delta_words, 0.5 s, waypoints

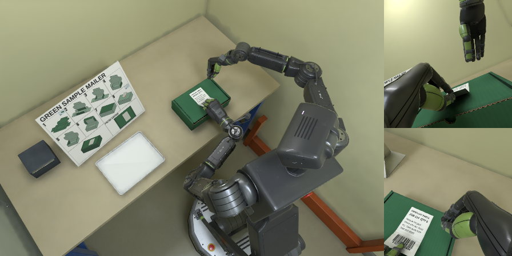R 187 1124 843, -18 92 -36, -63 18 75, 0, tips 15 41 124, 21 51 126, 4 50 125, -12 51 122, -28 90 109. L 182 1176 728, -37 63 68, 50 75 -43, 0, tips 15 -39 124, 17 -51 125, 6 -44 66, -10 -41 59, -22 -40 53. Base. Camera 1280, 8 89 44, 100 -8 0

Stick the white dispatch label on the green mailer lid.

R left 10 down 6 near 8 open 1t501504499i500496498m500500500r500501500l500500500 L right 2 down 2 tipnear 1t501494498i501504499m500500500r500500500l500500500 B500499500
